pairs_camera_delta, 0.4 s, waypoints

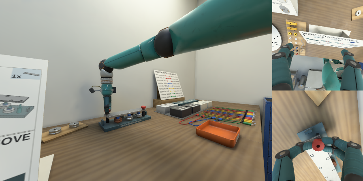R -148 114 469, 1 100 5, -27 -5 96, 20, tips 0 -19 129, 12 18 130, -12 18 130. L -464 -178 1, 0 100 4, 75 -2 66, 126, tips 0 75 145, 12 -74 147, -12 -74 147. Base. Head -41 2. Camera 199, 0 -100 -4

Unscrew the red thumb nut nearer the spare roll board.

R: position x=-1 y=+0 z=+0 rotation rx=-0.8 ry=-55.9 rz=-2.5 grip=-15 thumb thumb_x=+0 thumb_y=+6 thumb_z=-3 index index_x=+0 index_y=-5 index_z=-2 middle middle_x=+0 middle_y=-6 middle_z=-2 | L: position x=+0 y=+0 z=+0 | head pan=+0.1 tilt=+0.0
